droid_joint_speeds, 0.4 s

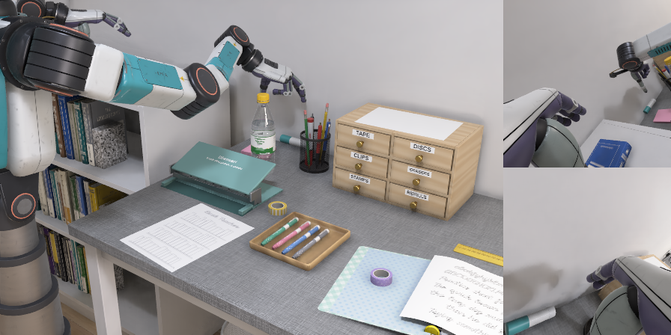R joints 68 1 -38 47 -10 -85 82, 766 -148 161, 23 -5 -97, 55 -82 17, 93, tips 15 -9 122, 24 102 120, 6 104 123, -9 31 78, -19 32 70. L joints 17 68 0 130 69 -48 13, 498 243 312, 43 -25 -86, -75 43 -50, 93, tips 15 10 122, 21 -103 119, 4 -105 123, -13 -106 119, -28 -102 98. Torso joints 372. Camera -519 -1036 646, 72 56 -41, 61 -79 -1

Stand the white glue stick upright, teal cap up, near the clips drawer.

[0.08, -0.13, -0.12, -0.28, -0.02, -0.04, 0.81, 0.00, 0.000, 0.000, 0.000, 0.000, 0.002, 0.000, 0.000, 0.000, 0.000, 0.000, 0.000, 0.000, 0.000, 0.000, 0.000, -0.05, 0.00, 0.03, 0.00, 0.00, 0.02, -0.02, 0.00, 0.000, 0.000, 0.000, 0.000, 0.000, 0.000, 0.000, 0.000, 0.000, 0.000, 0.000, 0.000, 0.000, 0.000, 0.000, 0.002]
